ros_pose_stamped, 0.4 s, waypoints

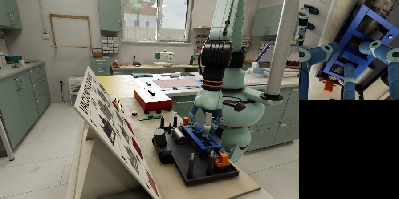R 361 315 80, 0 0 -100, 100 -8 0, 36, tips 0 -26 147, 23 13 146, -22 13 146. Base. Camera 690 705 353, -30 -90 -33, -95 31 2
pose: {position: {x: 0.3606, y: 0.3148, z: 0.0797}, orientation: {x: 0.734, y: 0.679, z: 0.000, w: 0.002}}
gripper: {position: 0.0361}
thumb: {thumb_x: 0.0000, thumb_y: -0.0262, thumb_z: 0.1468}
index: {index_x: 0.0225, index_y: 0.0132, index_z: 0.1462}
middle: {middle_x: -0.0221, middle_y: 0.0132, middle_z: 0.1463}
base: {forward: 0.0000, left: 0.0000, turn_left: 0.000}

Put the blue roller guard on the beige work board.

pose: {position: {x: 0.3606, y: 0.3151, z: 0.0801}, orientation: {x: 0.737, y: 0.676, z: 0.000, w: 0.002}}
gripper: {position: 0.0280}
thumb: {thumb_x: 0.0000, thumb_y: -0.0203, thumb_z: 0.1468}
index: {index_x: 0.0195, index_y: 0.0113, index_z: 0.1472}
middle: {middle_x: -0.0192, middle_y: 0.0113, middle_z: 0.1473}
base: {forward: 0.0000, left: 0.0001, turn_left: 0.000}
